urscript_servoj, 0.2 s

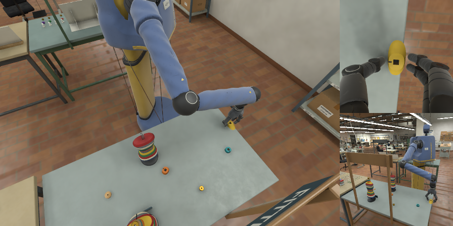R joints 56 48 -78 89 -74 -22 83, 718 -358 23, 0 0 -100, 73 68 0, 56, tips 0 -40 177, 15 39 178, -15 38 178. Torso joints 894. Base. Camera 476 -1096 1076, -16 55 -82, 96 27 -1
servoj([0.9703, 0.8390, -1.3635, 1.5554, -1.3000, -0.3868, 1.4446])
rq_move(160)
set_thumb([0.000, -0.040, 0.177])
set_index([0.015, 0.039, 0.178])
set_middle([-0.015, 0.038, 0.178])
set_torso([0.894])
set_base([0.000, 0.000, 0.0000])

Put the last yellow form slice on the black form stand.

servoj([1.0466, 0.7751, -1.4672, 1.4855, -1.3658, -0.3509, 1.4961])
set_thumb([0.000, -0.041, 0.177])
set_middle([-0.015, 0.039, 0.178])
set_torso([0.895])
set_base([0.000, 0.000, 0.0018])
